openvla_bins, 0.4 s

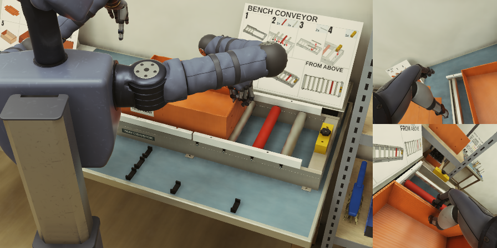R 180 -80 1666, 2 78 62, 91 24 -33, 17, tips 15 31 124, 23 63 126, 6 63 125, -10 40 66, -22 39 60. L -220 -332 1716, 2 79 62, -3 62 -78, 96, tips 15 12 123, 21 -106 124, 4 -106 125, -13 -107 122, -28 -104 102. Base. Camera 1132, -2 -78 -62

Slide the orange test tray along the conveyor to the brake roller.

135 130 126 128 128 128 44 128 128 128 128 128 128 128 128 128 128 128 128 128 128 128 128 128 128 128 128 128 255 128 128 128 128 128 128 128 128 128 128 128 128 128 128 128 128 128 128
